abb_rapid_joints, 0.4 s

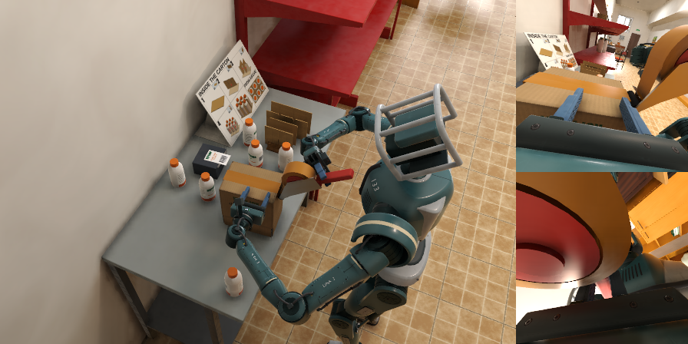R joints 53 38 -65 114 -14 54 -150, 280 30 1220, -52 80 28, -53 -4 -85, 23. L joints 53 49 -59 90 -34 54 -82, 497 90 1106, 5 -99 -14, -100 -5 0, 66. Torso joints 483. Base. Camera 107 982 2432, 25 -58 -78, -92 -39 -1
T_ROB_R: MoveAbsJ [52.8,37.5,-65.0,114.3,-14.4,53.9,-149.7], vmax, fine, tool0;
T_ROB_R: g_MoveTo 22.8;
T_ROB_L: MoveAbsJ [53.4,48.7,-59.4,89.8,-34.4,53.6,-82.3], vmax, fine, tool0;
T_ROB_L: g_MoveTo 66.0;
Set_torso [482.8];
Set_base [0.0,0.0,0.0];

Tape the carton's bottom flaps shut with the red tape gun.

T_ROB_R: MoveAbsJ [53.3,36.8,-64.8,112.7,-14.5,54.8,-149.7], vmax, fine, tool0;
T_ROB_R: g_MoveTo 0.4;
T_ROB_L: MoveAbsJ [53.5,48.6,-60.2,89.3,-35.5,53.7,-82.3], vmax, fine, tool0;
Set_base [0.2,0.0,0.0];
